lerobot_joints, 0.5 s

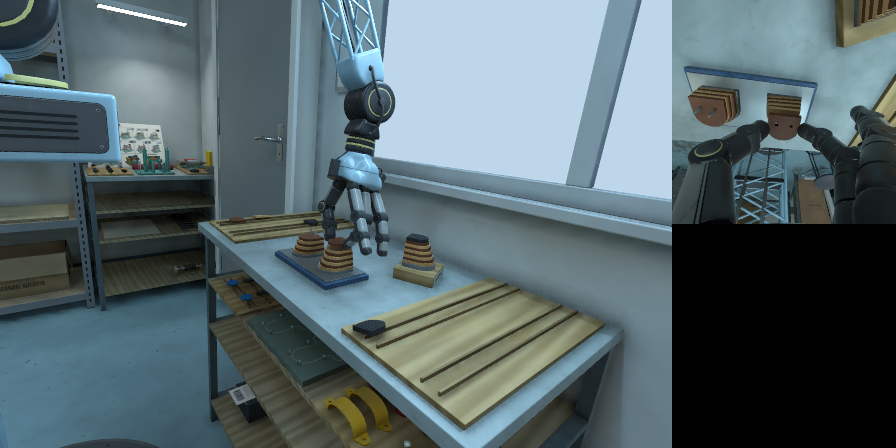R joints -2 42 -8 118 5 32 76, 572 -54 94, -20 -3 -98, 10 -100 1, 37, tips 0 -32 176, 30 95 176, 0 29 178, -30 106 172. Torso joints 556. Base. Camera 134 -631 307, 57 78 -25, 81 -58 7
{"j1.pos": -2.3, "j2.pos": 41.9, "j3.pos": -8.2, "j4.pos": 117.5, "j5.pos": 5.1, "j6.pos": 32.2, "j7.pos": 75.6, "grip.pos": 24, "thumb_x.pos": 0.0, "thumb_y.pos": -31.8, "thumb_z.pos": 175.8, "index_x.pos": 30.3, "index_y.pos": 95.0, "index_z.pos": 176.0, "middle_x.pos": 0.0, "middle_y.pos": 28.5, "middle_z.pos": 177.9, "ring_x.pos": -30.3, "ring_y.pos": 105.6, "ring_z.pos": 171.8, "t1.pos": 556.1, "forward.pos": 0.0, "left.pos": 0.0, "turn_left.pos": 0.0}

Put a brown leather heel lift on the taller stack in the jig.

{"j1.pos": -2.1, "j2.pos": 42.7, "j3.pos": -8.2, "j4.pos": 117.4, "j5.pos": 5.2, "j6.pos": 31.7, "j7.pos": 75.4, "grip.pos": 15, "thumb_x.pos": 0.0, "thumb_y.pos": -25.8, "thumb_z.pos": 174.4, "index_x.pos": 30.3, "index_y.pos": 94.6, "index_z.pos": 176.1, "middle_x.pos": 0.0, "middle_y.pos": 19.5, "middle_z.pos": 175.8, "ring_x.pos": -30.3, "ring_y.pos": 108.7, "ring_z.pos": 169.6, "t1.pos": 556.1, "forward.pos": 0.0, "left.pos": 0.0, "turn_left.pos": 0.0}
